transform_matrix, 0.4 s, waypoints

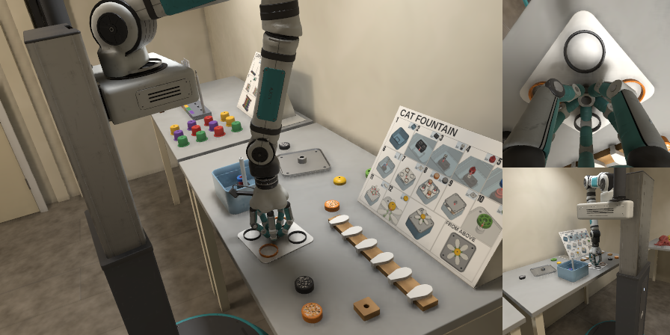R 276 -164 23, 0 0 -100, 98 -18 0, 20, tips 0 -17 146, 17 -5 146, 11 15 147, -11 14 146, -17 -6 147. Base. Camera -122 -983 686, 36 82 -45, 87 -46 -14
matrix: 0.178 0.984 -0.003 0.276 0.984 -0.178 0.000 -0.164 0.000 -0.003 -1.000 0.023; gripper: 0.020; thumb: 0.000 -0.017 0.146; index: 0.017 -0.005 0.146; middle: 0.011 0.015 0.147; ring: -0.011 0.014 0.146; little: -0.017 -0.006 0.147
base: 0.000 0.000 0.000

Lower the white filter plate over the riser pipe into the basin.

matrix: 0.178 0.984 -0.003 0.276 0.984 -0.178 0.000 -0.165 0.000 -0.003 -1.000 0.031; gripper: 0.005; thumb: 0.000 -0.008 0.140; index: 0.003 -0.001 0.137; middle: 0.000 0.001 0.137; ring: -0.002 0.002 0.137; little: 0.000 0.000 0.137
